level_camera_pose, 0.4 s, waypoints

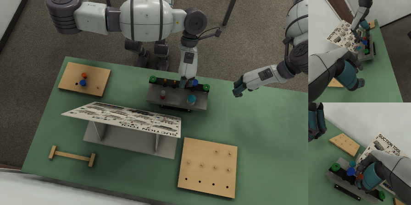R 107 829 417, -5 100 -3, -19 -4 -98, 12, tips 22 40 152, 34 69 154, 8 77 155. L 346 816 364, 0 100 0, 97 0 24, 29, tips 21 -33 153, 33 -82 155, 9 -83 154. Base. Camera 1772, -3 93 36, 100 3 0
R527707354495600497481496402012t500500500i500500500m500500500 L587704341500600500597500524029t500500500i500500500m500500500 B500500500

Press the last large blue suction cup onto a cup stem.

R527707354495600497481496402033t500491501i500515501m501509499
